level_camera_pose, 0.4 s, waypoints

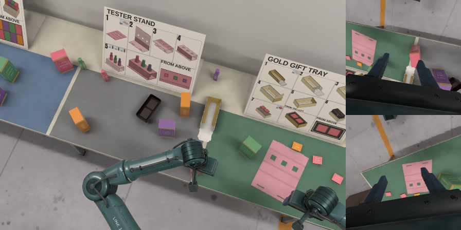R 408 1211 124, 0 100 0, -90 0 44, 77. L 98 1200 252, 20 98 -2, -91 20 37, 63. Base. Camera 1445, 0 94 35, 100 0 0
R602803281500600500410500544077 L524800313520598498409520537063 B500500500

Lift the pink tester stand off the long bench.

R603819295500600500411500546077 L539821303562579499423561522039
